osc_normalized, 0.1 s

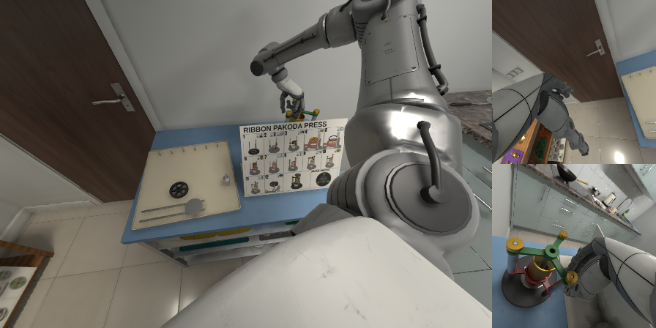R 538 -577 224, 0 0 -100, -88 -48 0, 34, tips 14 26 134, 26 75 135, 7 76 135, -11 43 71. L 582 313 465, 0 0 -100, -100 0 0, 104, tips 9 10 133, 25 -112 135, 7 -113 135, -11 -113 131. Base. Head -35 50. Camera 118 -45 642, 52 -37 -77, -57 -82 0

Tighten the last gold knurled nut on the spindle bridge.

[0.003, -0.001, -0.004, 0.001, 0.001, 0.326, 0.35, 0.000, 0.000, 0.000, 0.000, 0.000, 0.000, 0.000, 0.000, 0.000, 0.000, 0.000, 0.000, 0.004, 0.000, -0.002, 0.000, 0.000, 0.000, -1.00, 0.000, 0.000, 0.000, 0.000, 0.000, 0.000, 0.000, 0.000, 0.000, 0.000, 0.000, 0.000, 0.000, 0.000, 0.000, 0.000, 0.000]
